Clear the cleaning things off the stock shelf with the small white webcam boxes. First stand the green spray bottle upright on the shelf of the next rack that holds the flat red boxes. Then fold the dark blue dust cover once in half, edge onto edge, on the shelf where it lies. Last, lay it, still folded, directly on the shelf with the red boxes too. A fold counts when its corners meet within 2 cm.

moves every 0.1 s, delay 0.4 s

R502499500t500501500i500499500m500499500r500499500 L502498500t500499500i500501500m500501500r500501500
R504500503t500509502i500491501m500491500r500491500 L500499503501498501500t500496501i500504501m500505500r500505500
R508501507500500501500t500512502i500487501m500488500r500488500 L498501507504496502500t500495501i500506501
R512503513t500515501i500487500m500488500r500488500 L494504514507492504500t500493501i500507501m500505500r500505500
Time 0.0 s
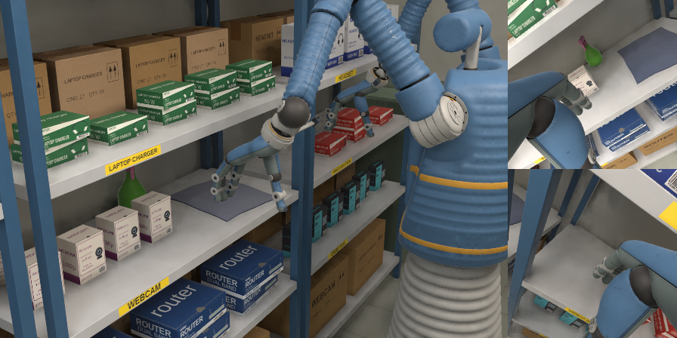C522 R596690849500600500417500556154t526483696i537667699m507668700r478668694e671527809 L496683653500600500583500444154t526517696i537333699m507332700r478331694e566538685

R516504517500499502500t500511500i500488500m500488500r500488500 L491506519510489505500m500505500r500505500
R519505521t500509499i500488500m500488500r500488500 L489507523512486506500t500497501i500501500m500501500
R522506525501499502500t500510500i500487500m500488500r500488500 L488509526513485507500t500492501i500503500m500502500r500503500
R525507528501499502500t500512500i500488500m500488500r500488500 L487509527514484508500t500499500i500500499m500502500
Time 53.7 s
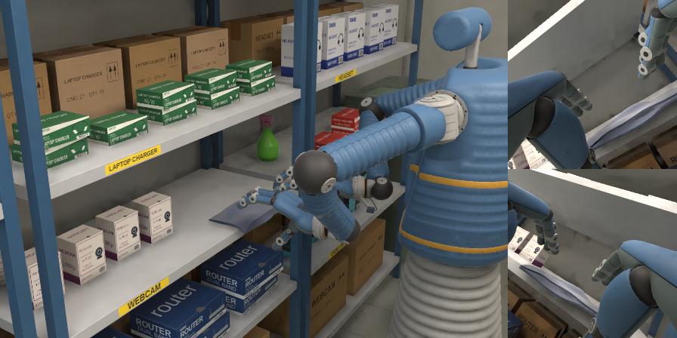C522 R533730751422562511439422508147t526487698i537657702m507663700r478663694e619668839 L505729710433562541552579468150t527513698i536337700m507337700r478337694e535642597

R497502502500498502500t500510500i500498498m500492500r500491500 L501502506501497501500t500490501i501508500m500508500r500508500
R492507504500497504500t500514500i500495498m500488500r500488500 L501505511501494502500t500487501i501511500m500512500r500512500
R485510508500496505500t500512500i500494498m500488500r500488500 L500510520502491503500t500489500i500509499m500512500r500512500
R481511511500496505500t500512500i500491499m500488500r500488500 L498512525502489504500t500492499i500509499m500512500r500512500
R480506513t500513500i500488500m500488500r500488500 L492509526501491504500t500491499i500511500m500512500r500512500
R481501513t500513500i500487500m500488500r500488500 L486504523500494502500t500489500i500512500m500512500r500512500
R484496511t500511500i500488500m500488500r500488500e501493506 L483498518t499488500i500512500m500512500r500512500
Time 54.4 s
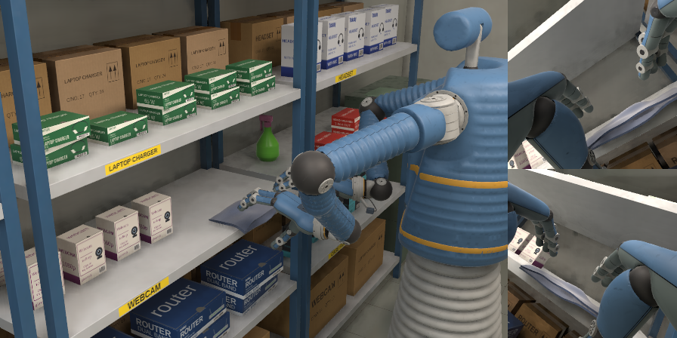C522 R531731752421560510440420507128t527499698i537652700m507653699r478653693e619668839 L505731712431560540553580470129t527502699i537347700m507347700r478347694e531646605

R488493509t500510500i500488500m500488500r500488500 L485494513t500489500i500512500m500512500r500512500
R494494505500499500500t500509500i500488500m500488500r500488500 L491494508t500490500i500512500m500512500r500512500
R498496503t500509500i500488500m500488500r500488500 Lt500490500i500512500m500512500r500512500
Rt500509500i500488500m500488500r500488500 L500497502500500501500t500491500i500512500m500512500r500512500
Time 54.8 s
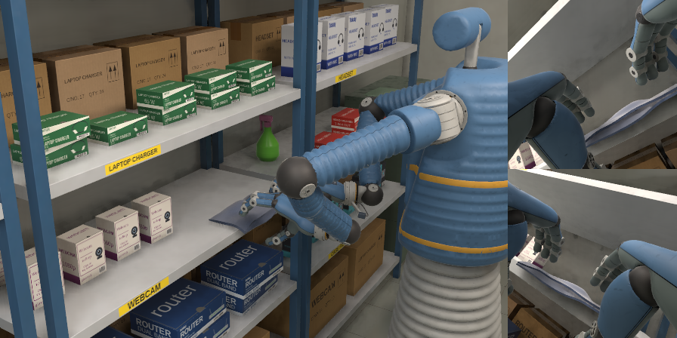C522 R524734756418557507443418505098t527514698i537638700m507638700r478638693e619666841 L501734719425557534552582477102t527490698i537361700m507362700r478362694e525653619

Rt500509500i500488500m500488500r500489500 Lt500491500i500512500m500512500r500511500
Rt500509500i500495500m500495500r500495500 Lt500490500i500505500m500506500r500505500
Rt500502500i501500500m500499500r500497500 Lt500490500i500505500m500504500r500504500
Rt500506499i500495499m500497499r500494500 Lt500496499i500504499m500503499r500507500
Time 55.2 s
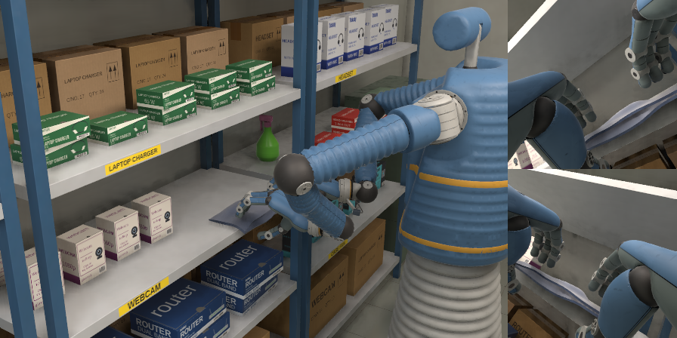C522 R521732757418557507443418505074t527525698i537624700m507624700r478624694e619665842 L497733722426558533553582477077t527478698i537375700m507376700r478376694e525652620

Rt500504500i500495500m500495500r500495500 Lt499500500i500502500m500502500r500502500
Rr500495500 Lt500497500i500504500m500505500r500505500
Rt500503500i500497500m500496500r500495500 Lr500505500
Rt500504500i500496500m500495500 Lt500495500i500504500m500505500
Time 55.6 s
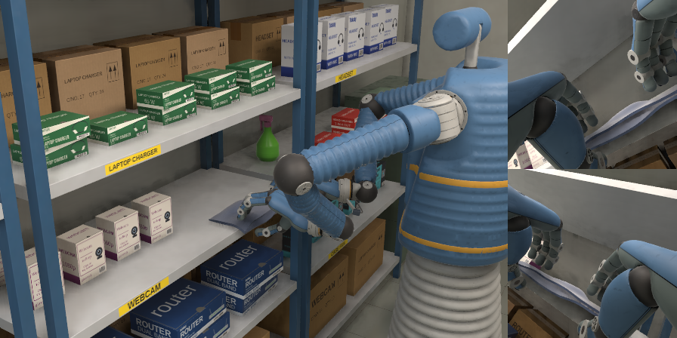C522 R521733758418557507443418505054t527534698i537615700m507615700r478614694e620665842 L497733722425557533552582477054t527466698i537386700m507387700r478386694e525652620

Rt500504500i500496500m500495500r500495500 Lt500495500i500504500m500505500r500505500
Rt500504500i500496500m500495500r500495500 Lt500495500i500504500m500505500r500505500
Rt500504500i500496500m500495500r500495500 Lt500496500i500504500m500505500r500505500
Rt499504500i500496500m500495500r500495500 Lt500495500i500504500m500505500r500505500
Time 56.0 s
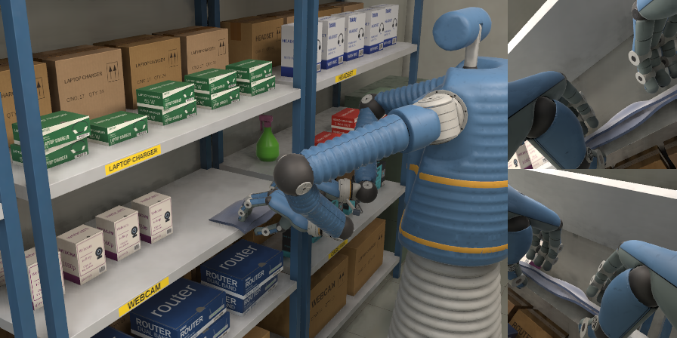C522 R521733758418557507443418505044t527539698i537609699m507608699r478606694e620665842 L497733722425557533552582477044t527462698i537391699m507393700r478394694e525652620

Rt499504500i500496500m500495500r500495500 Lt500495500i500504500m500505500r500505500
Rt500504500i500496500m500495500r500495500 Lt500495500i500504500m500505500r500505500
Rt500505500i500496500m500495500r500495500 Lt500495500i500505500m500505500r500505500
Rt500505500i500496500m500495500r500495500 Lt500495500i500505500m500505500r500505500
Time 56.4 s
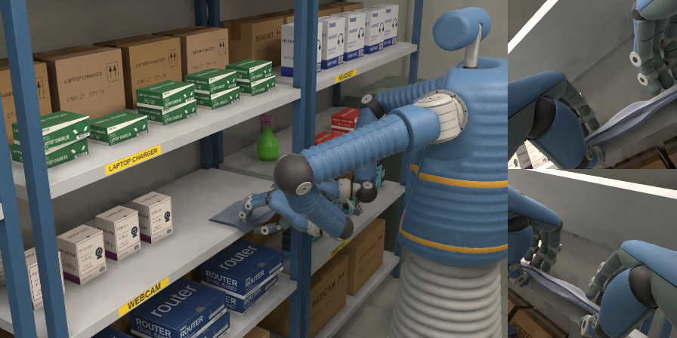C522 R521733758418557507443418505034t527544698i537604699m507603699r478600694e620665842 L497733722425557533552582477034t527457698i537396700m507398700r478399694e525652620

Rt500505500i500495500m500495500r500495500 Lt499495500i500505500m500505500r500505500
Rt500505500i500495500m500495500r500495500 Lt499495500i500505500m500506500r500506500
Rt500505500i500495500m500494500r500495500 Lt500495500i500505500m500506499r500506500
Rt500505500i500495500m500493499r500495500 Lt500494500i500506500m500503499r500506500
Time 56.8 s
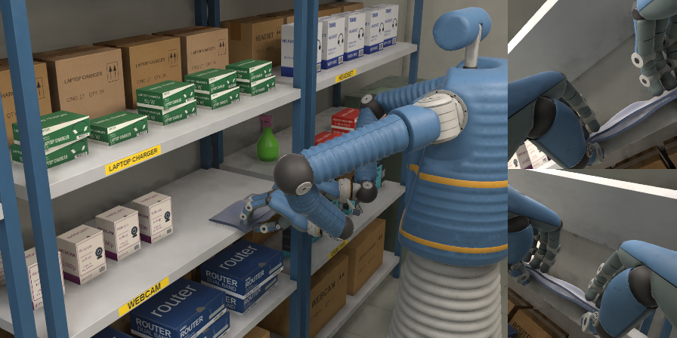C522 R521733758418557507443418505023t527549698i537599700m507596700r478594694e619665842 L497733722425557533552582477022t527451698i537401700m507405700r478406694e525652620

Rt500505500i500495500m500497499r500495500 Lt500494500i500506500r500506500
Rt500506500i500494500r500494500 Lt500493499i500508499
Rt500507499i500492499 Lt501490497i500508497m500505498r500501499
Rt500508498i500493498m500495498r500498499 Lt502477492i499515494m501510496
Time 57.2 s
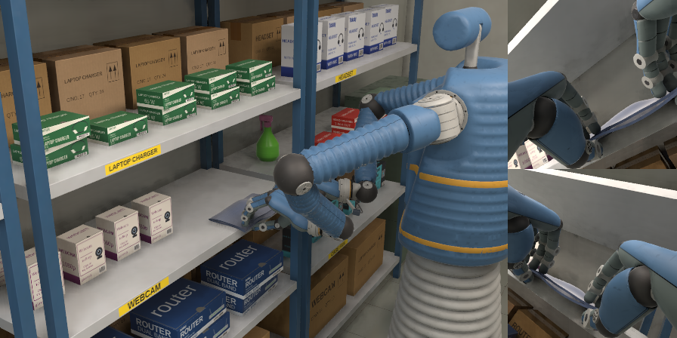C522 R521732758418557507443418505012t527555698i537593700m507592701r478588694e619665842 L497733722425557534552582477013t526446698i537406700m507409701r478413694e524652620

Rt502522493i500486495m501490497r500498499 Lt503466487i499522491m501513495
Rt503534487i499479492m501487495 Lt504464486i499524491m501513494r500501500
Rt504537485i499476490m501487494
Rm501487494
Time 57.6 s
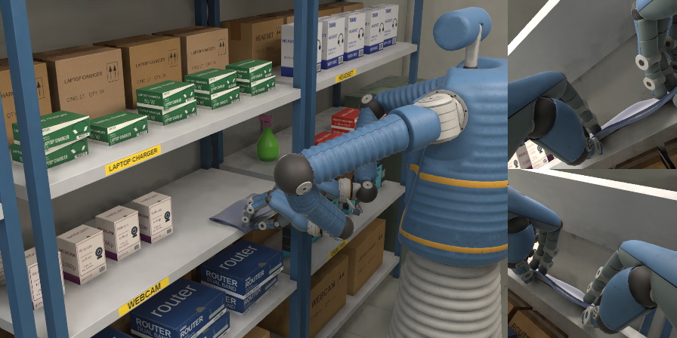C522 R521732758418557507444418505008t527557699i537591701m507591701r478583695e619665842 L497732722425557534552582477009t526443699i537408701m507409701r478418694e524652620

hold
hold
hold
R503501500 L503501499
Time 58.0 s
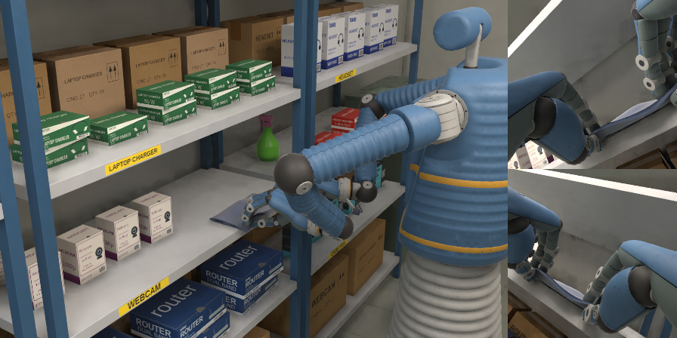C522 R521731758417556507444417505003t527562698i537591701m507590701r478582694e619665842 L497731722424556534551583478003t527438697i537408701m507411700r478418694e524652620

R503494500e500492499 L503494499e501491497
R502485500e500483499 L503485499m501512495e501482497
R502475500e499474499 L502475499e501473496
R502468500e499469500 L502468499i499525491e501469496
R503466500e499468500 L502466500e500468497
R502467501e499469500 L502467500e500468498
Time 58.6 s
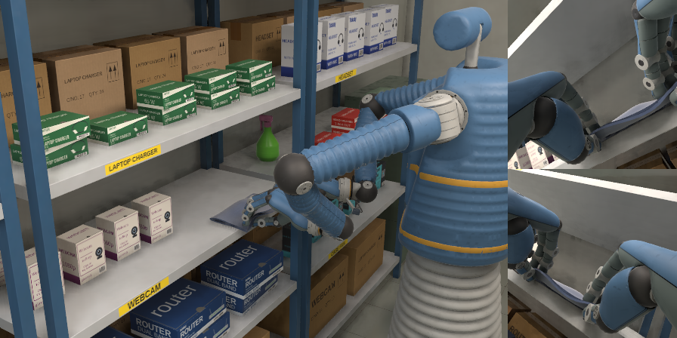C522 R521731758417556507444417505002t527562697i538590701m507589701r478582694e619664842 L497731722424556534551583478002t527437697i537408701m507411700r478418694e525652620

R502471501e499472499 L502471500m501511496r500501500e500471500
R501472501e499473498 L501472500e500472501
R501471500e499473498 L501471500e500472501
R502471500e499473498 L501471500t503467487m500510495e499472501
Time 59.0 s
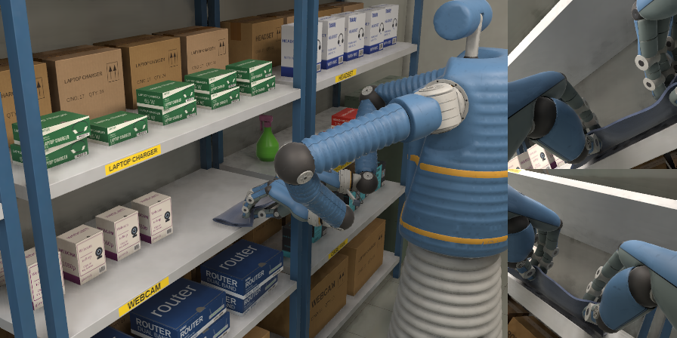C522 R521722757418557507443418505000t527563697i538590700m507588700r478582694e619655842 L497722722425557533552582477000t527437697i538410701m507413699r478418694e525643619

R502474500e499476498 L502475500e499474502
R502482500e500483497 L502482500e499481503
Re500491497 Li497524490m501511495
hold
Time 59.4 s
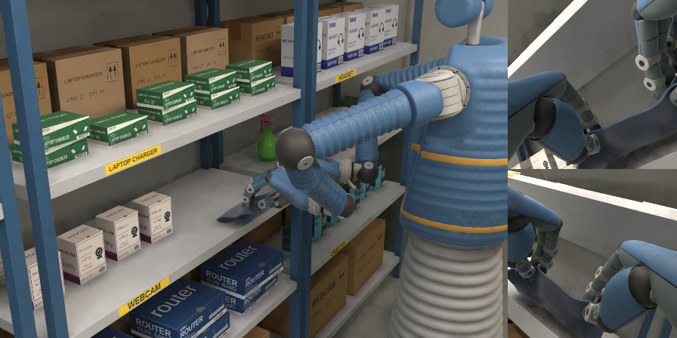C522 R521712758418557507443418505000t527563697i538589700m507588700r478582694e619643842 L497712722425557533552582477000t527437697i538410701m507414700r478419694e525631619

hold
R502498501
hold
L502498500
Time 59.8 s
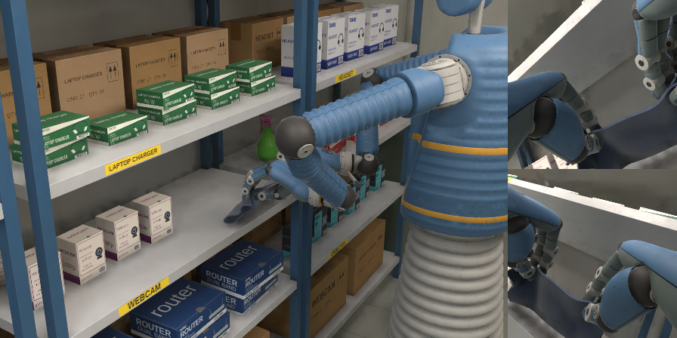C522 R521706757418557507443418505000t527563697i538589700m507588700r478582694e620639842 L497707722425557533552582477000t527436697i538409701m506414700r478419694e525626619

hold
hold
hold
hold
hold
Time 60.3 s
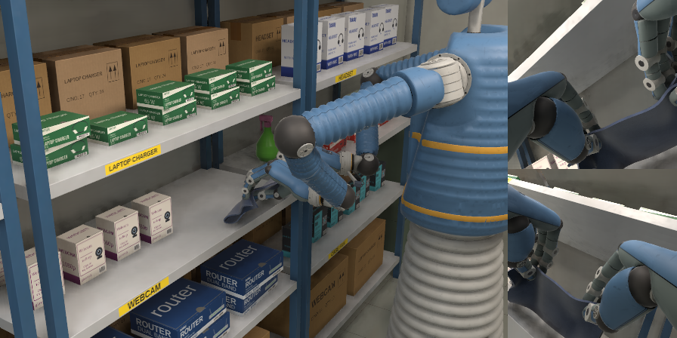C522 R521706757418557507443418505000t527563697i538589700m507588700r478582694e620639842 L497707722425557534552582477000t526436697i536409701m506414700r478419694e525626619

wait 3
R508492498498500497500 L507492498498500497500
R514486496496501493500 L513485495495500493500
R524478494493501489500 L522477493492500489500
R532475496491500486500 L531474495491500486500
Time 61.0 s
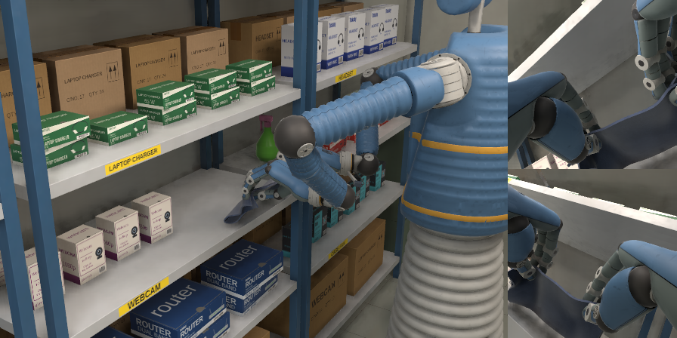C522 R521706757418557507443418505000t527563697i538589700m507588700r478582694e620639842 L497707722425557534552582477000t526436697i536409701m506414700r478419694e525626619

R542483508490500485500 L541482507490500485500
R548494523491500486500e528484540 L548493523491500487500e487500525
R550504539493500490500e537489546 L549502538493500490500
R548508549495500493500e543489548 L548507548495500493500
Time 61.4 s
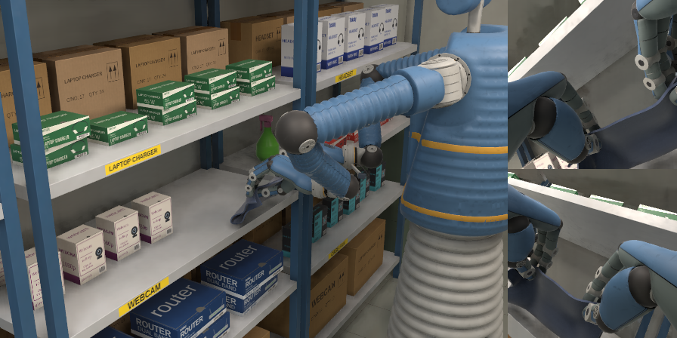C522 R525703756423564504436423510000t527563697i538589700m507588700r478582694e620636844 L501703720430565530559576472000t526437697i536409701m506414700r478419694e526622615

R546507555497500496500e547486548 L545505554
R543504556e549483546 L543503555
R537501550e545482540 L538501550499500500500
R531500543e541485533 L532500543e499529559
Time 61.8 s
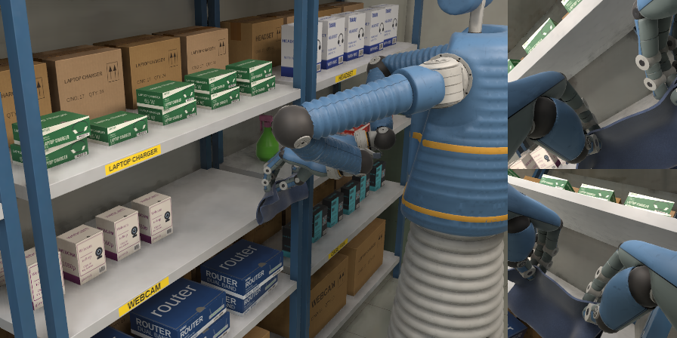C522 R541701762434575497426435517000t527563697i538589700m507587700r478581694e628630856 L517702727441578523570563466000t526437697i536410701m506415699r478419694e523620620

R527500537 L527500537e508539534
R525500536 L525499535e517552514
R525500536 L525500536e525563505
R526500538 L525499537e530566505
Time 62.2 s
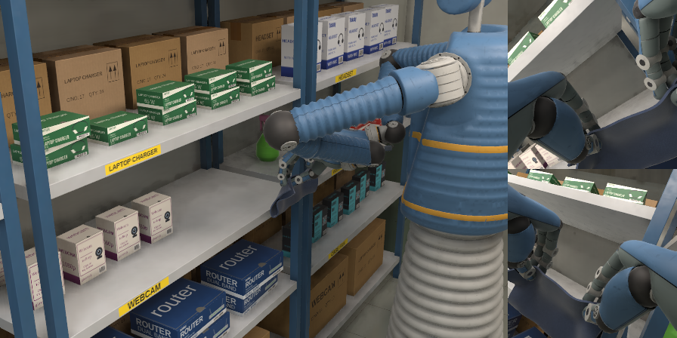C522 R554703780435576495424437518000t527563697i538589700m507587700r478581694e644626871 L530703744443579521571561465000t526437697i536410701m506415699r478419694e518631647

R528500542 L527500541e536568511
R533501549 L532500548e542569521
R537501555 L536500554e548568532
R540501558 L539500557e550561541
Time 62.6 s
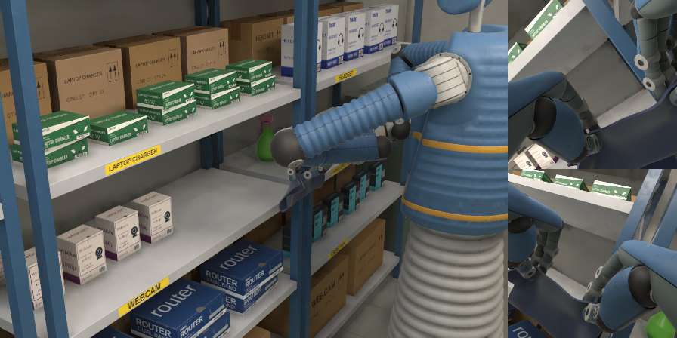C522 R563703792435576495424437518000t527563697i538589700m507587700r478582694e657622880 L539704756443580519572559464000t526437697i536410701m506415699r478419694e523647657

R541501559 L540500558e550552546
R541501559 L540499558e549542549
R540500559 L540499558e554540546
R540499559 L539498558e563541541
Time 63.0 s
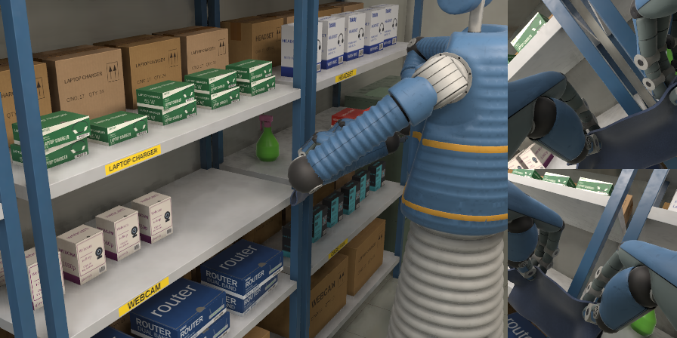C522 R573704808435576495424437518000t527563697i538589700m507587700r478582694e675616888 L549704772444581519572559464000t526437697i536410701m506415699r478419694e536670665

R539496558 L538496557e571541536
R539492557501501500500 L538492556503502502500e577538534
R537489554501501501500 L536488553504502503500e578532532
R534486550502501502500 L534485549e576525529
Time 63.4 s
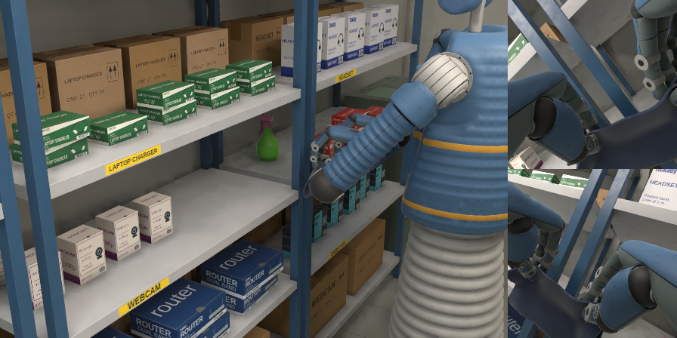C522 R587704828435576495425437518000t527563697i538589700m507587700r478581694e703608894 L563704792443580519572560464000t526437697i536410701m506415699r478419694e554686682

R530483547502501503500 L530482545504501504500e569517528
R523479547503501504500 L522478545505501506500e550505531
R514474547505501506500 L513474546507502508500e522491537
R498471544507502509500 L496471543509502511500e496483534
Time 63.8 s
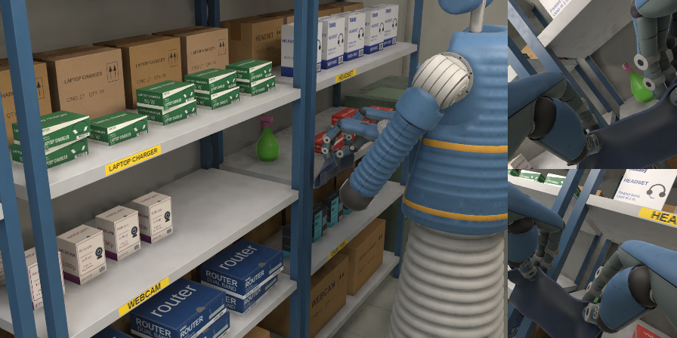C522 R601702849434575495425436517000t527563697i538589700m507587700r478581694e743604888 L577702813442579519571560464000t526437697i536410701m506415699r478419694e586701698

R482471538508502511500 L480470537510502512500e481481526
R468475532508501512500 L466475531509502512500e476483517
R460479529507501511500 L458480527508501511500e475484512
R457486526507501509500 L455487525507501509500e475485509
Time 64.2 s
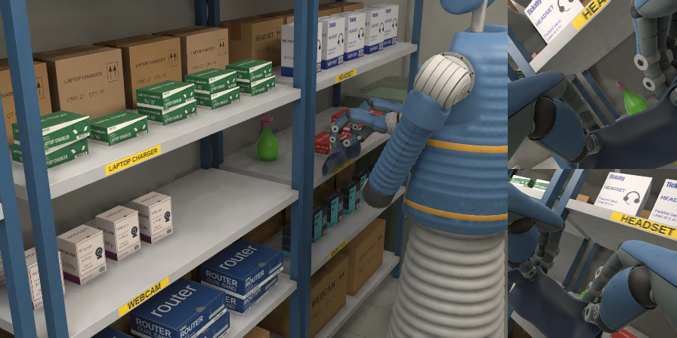C522 R607695862431572498428432514000t527563697i538589700m507587700r478581694e762608879 L583695827438575522568566467000t526437697i536410701m506415700r478419694e598702706

R456493525506501507500 L454492524506501508500e476486507
R455499522504501505500 L454498522505501506500e478488505
R455503520503501504500 L453503519i500525490e474485506
R455507517502501502500 L454508516502501503500
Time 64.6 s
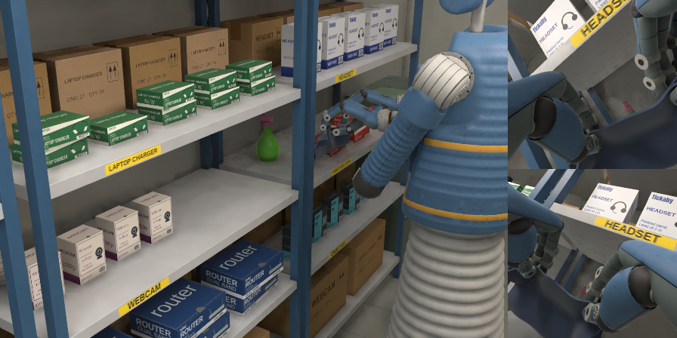C522 R596687875422563504438422509000t528563697i538589700m507587700r478581694e754605883 L572687839429564529558577473000t526437697i536409701m506414700r478419694e592696713

R457511515 L454511515t504467486
R460516514 L458516514
R464522514 L462521513501501500500
R470527513 L468526512e497494505
